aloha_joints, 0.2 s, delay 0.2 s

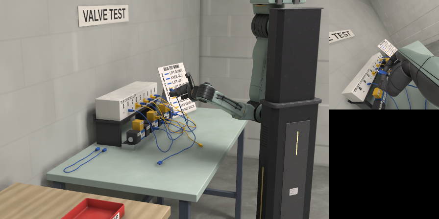R joints -100 1 118 -84 -103 138, 269 405 305, 74 60 -32, 65 -76 9, 2, tips 24 40 129, 24 68 131, 8 55 75, -14 52 66. Torso joints 733. Base. Camera -1643 1250 748, 89 -38 -24, -39 -92 -1
[-1.749, 0.013, 2.054, -1.461, -1.805, 2.404, 0.02, 0.024, 0.040, 0.129, 0.024, 0.068, 0.131, 0.008, 0.055, 0.075, -0.014, 0.052, 0.066, 0.733, 0.000, 0.000, 0.000]

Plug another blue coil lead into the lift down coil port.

[-1.688, 0.010, 2.046, -1.362, -1.800, 2.366, 0.00, 0.024, 0.050, 0.125, 0.026, 0.059, 0.126, 0.008, 0.054, 0.076, -0.014, 0.052, 0.067, 0.733, 0.000, 0.000, 0.000]
